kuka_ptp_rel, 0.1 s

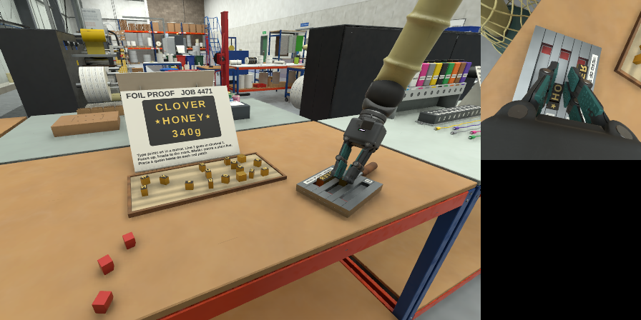R joints 145 37 -25 121 21 -35 28, 481 -440 914, -2 54 -84, 100 3 0, 21. Torso joints 706. Base. Camera 225 105 1210, 72 -55 -43, -61 -80 0

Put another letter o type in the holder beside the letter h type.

PTP_REL {A1 0.03, A2 0.09, A3 -0.13, A4 -0.01, A5 -0.05, A6 -0.01, A7 -0.10}
GRIP(15.7)
